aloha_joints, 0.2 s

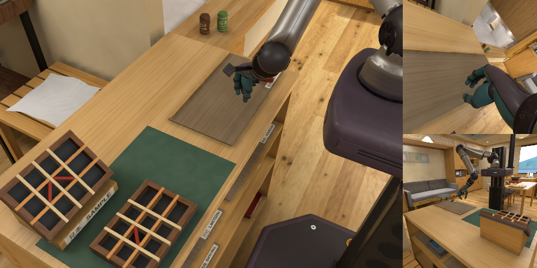R joints 54 74 40 127 35 -66 -37, 410 -122 80, 1 0 -100, 70 -72 0, 21, tips 15 29 124, 24 65 125, 6 65 126, -10 40 66, -21 39 59. Torso joints 824. Base. Camera 120 689 810, 32 -61 -73, -88 -47 0
[0.945, 1.300, 0.691, 2.214, 0.603, -1.158, -0.653, 0.22, 0.015, 0.029, 0.124, 0.024, 0.065, 0.125, 0.006, 0.065, 0.126, -0.010, 0.040, 0.066, -0.021, 0.039, 0.059, 0.824, 0.000, 0.000, 0.000]

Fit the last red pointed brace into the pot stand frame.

[1.050, 1.273, 0.674, 2.141, 0.674, -1.099, -0.658, 0.21, 0.015, 0.029, 0.124, 0.024, 0.065, 0.125, 0.006, 0.065, 0.126, -0.010, 0.040, 0.066, -0.021, 0.039, 0.060, 0.826, 0.000, 0.000, 0.000]
